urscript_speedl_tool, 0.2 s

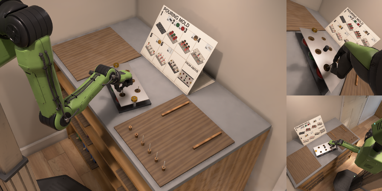R -79 1034 1119, 11 99 7, 56 -12 82, 0, tips 17 36 106, 19 52 108, 6 43 71, -10 41 62. Base. Camera 1120, 1 69 72, 100 -1 0

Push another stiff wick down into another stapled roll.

speedl(in_tool([0.000, -0.010, 0.054, 0.00, 0.00, 0.00]), a=5)
rq_move(254)
set_thumb([0.000, 0.000, 0.000])
set_index([0.000, 0.000, 0.000])
set_middle([0.000, 0.000, 0.000])
set_ring([0.000, 0.000, 0.000])
set_base([0.000, 0.000, 0.00])
